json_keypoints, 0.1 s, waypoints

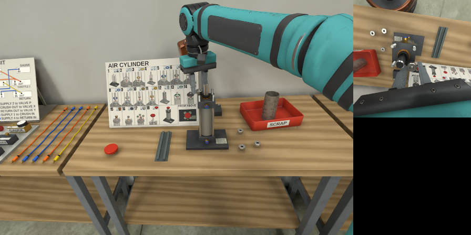R 609 155 221, 0 0 -100, -10 99 0, 28. Base. Camera -18 317 539, 83 -10 -56, -17 -98 -9
{"arm": {"points": [609.7, 155.7, 341.4, 611.9, 131.4, 221.5, 606.9, 179.5, 221.4]}, "base": [0.0, 0.0, 0.000]}

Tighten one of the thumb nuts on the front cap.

{"arm": {"points": [610.0, 156.4, 341.0, 626.6, 138.4, 221.0, 593.1, 173.2, 220.9]}, "base": [-0.1, 0.4, 0.000]}
